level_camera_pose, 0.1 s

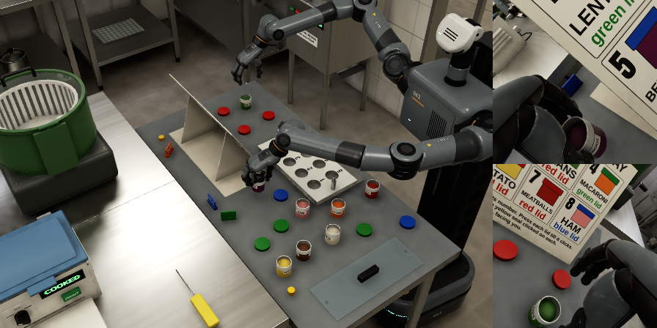R -26 1206 1785, 0 100 0, -90 0 -43, 70, tips 17 3 124, 28 90 124, 6 90 125, -13 40 67. L 4 1262 1271, -1 100 0, 97 0 24, 41, tips 17 -18 124, 26 -76 125, 6 -76 125, -13 -41 63. Base. Camera 1349, -2 68 73, 100 3 0
R494801696500600500410500457070t500500500i500500500m500500500r500500500 L501816568499600500597500524041t500500500i500500500m500500500r500500500 B500500500

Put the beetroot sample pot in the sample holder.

Rr500500501 L512813569500600500597500524038t501498500i500501500m500501500r500500502
